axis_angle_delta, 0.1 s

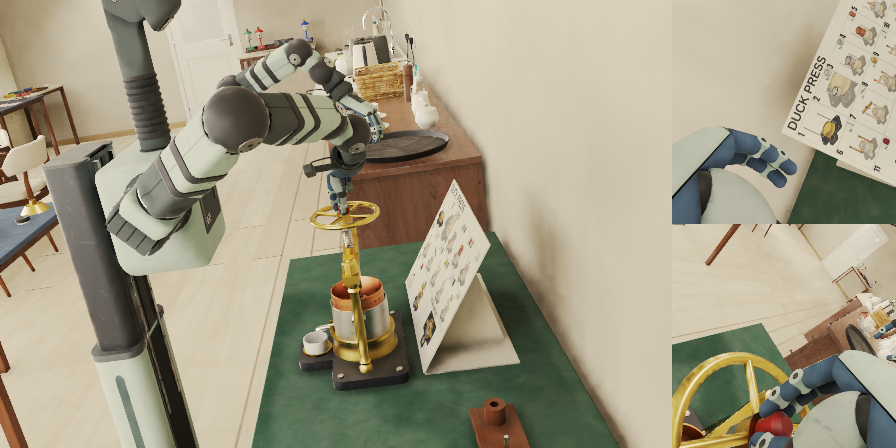R 389 -2 340, -5 8 -100, -25 96 9, 13, tips 13 24 104, 21 46 105, 5 54 105, -9 37 46. L 454 371 382, 0 0 -100, -91 42 0, 42, tips 13 -12 105, 20 -67 105, 5 -67 105, -8 -34 55. Base. Camera 463 -1235 759, -7 94 -34, 99 2 -15

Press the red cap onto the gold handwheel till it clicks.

right position: 0.4 0.1 0.3; rotation: -0.85 -0.52 0.00 3.2; gripper: 1.5; thumb: 0.0 -0.1 0.0; index: 0.0 0.2 0.0; middle: 0.0 0.2 0.0; ring: 0.0 0.0 0.0
left position: 0.0 0.0 0.0; thumb: 0.0 0.0 0.0; index: 0.0 0.0 0.0; middle: 0.0 -0.1 0.0; ring: 0.0 0.0 0.0
base: 0.0 0.0 0.0
